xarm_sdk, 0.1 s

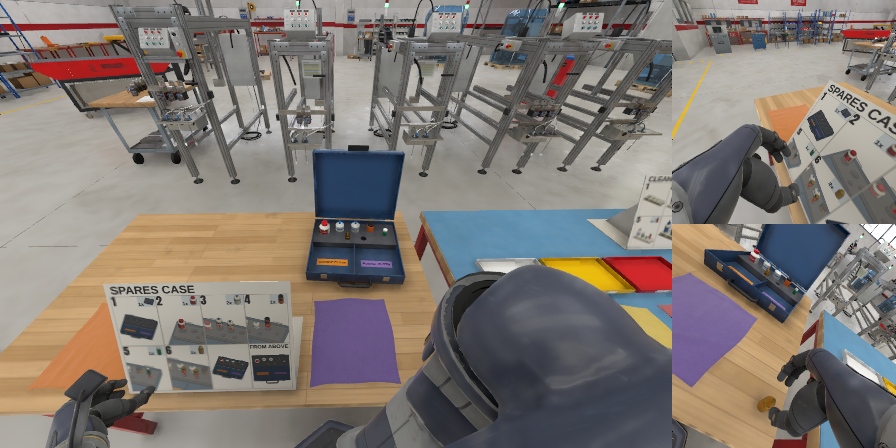R 105 -392 84, 4 6 -100, 85 -52 0, 37, tips 15 20 124, 24 73 125, 6 73 125, -10 40 66, -21 40 59. L 380 216 208, 47 -33 -82, -57 -82 0, 39, tips 15 -20 124, 24 -74 126, 6 -74 125, -10 -40 66, -22 -39 59. Base. Head -32 42. Camera 102 -45 704, 63 -39 -67, -53 -85 0
right.set_servo_cartesian([105.1, -392.0, 83.7, 179.8, -4.3, 58.4])
right.set_gripper_position(332)
right.move_thumb(14.8, 20.5, 124.2)
right.move_index(23.6, 72.5, 125.0)
right.move_middle(6.2, 73.4, 125.3)
right.move_ring(-9.8, 40.2, 65.9)
right.move_little(-21.1, 39.6, 59.2)
left.set_servo_cartesian([379.9, 216.1, 208.4, 180.0, -35.0, -34.8])
left.set_gripper_position(343)
left.move_thumb(15.0, -20.1, 124.3)
left.move_index(24.2, -74.0, 125.8)
left.move_middle(6.2, -73.5, 125.2)
left.move_ring(-9.8, -40.3, 65.9)
left.move_little(-21.6, -39.1, 59.4)
base.move(0.0, 0.0, 0.0)
head.move(-32.1, 42.0)

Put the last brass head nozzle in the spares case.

right.set_servo_cartesian([102.6, -390.6, 68.4, 179.9, -4.2, 58.4])
right.set_gripper_position(333)
right.move_thumb(14.9, 20.8, 124.2)
right.move_index(23.6, 72.6, 125.0)
right.move_middle(6.2, 73.0, 125.3)
right.move_ring(-9.9, 39.9, 65.1)
right.move_little(-20.8, 39.6, 59.3)
left.set_servo_cartesian([380.2, 216.1, 208.3, 179.9, -35.0, -34.7])
left.set_gripper_position(344)
left.move_thumb(14.7, -20.6, 124.3)
left.move_index(24.2, -74.1, 125.8)
left.move_middle(6.1, -73.9, 125.1)
left.move_ring(-9.9, -40.3, 65.4)
left.move_little(-21.4, -39.1, 59.4)
base.move(-0.1, -0.1, 0.0)
